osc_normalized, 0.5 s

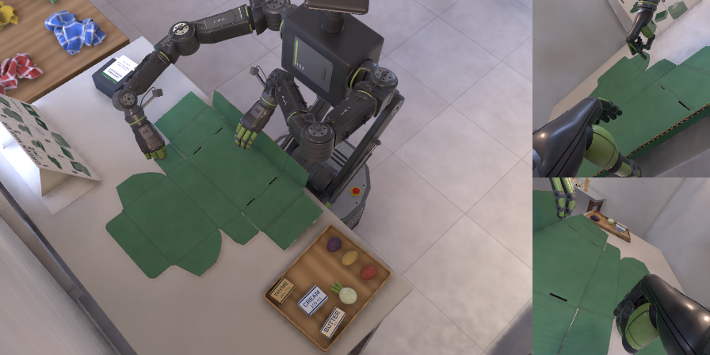R 590 -194 859, -10 18 -98, 21 96 16, 0, tips 21 44 80, 18 48 125, 6 44 74, -10 40 66, -22 39 59. L 349 -30 906, 7 0 -100, -100 3 -7, 88, tips 15 5 125, 21 -98 125, 4 -98 125, -12 -99 121, -28 -98 106. Base. Camera 1088 772 2506, -36 -35 -87, -71 70 1

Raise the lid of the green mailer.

[-0.003, 0.000, 0.002, 0.000, 0.000, 0.000, 1.00, 0.000, 0.000, 0.000, 0.000, 0.000, 0.000, 0.000, 0.000, 0.000, 0.000, 0.000, 0.000, 0.000, 0.000, 0.000, 0.000, 0.000, 0.000, 0.000, 0.000, 0.000, -0.84, 0.000, 0.000, 0.000, 0.000, 0.000, 0.000, 0.000, 0.000, 0.000, 0.000, 0.000, 0.000, 0.000, 0.000, 0.000, 0.063, 0.000, 0.000]
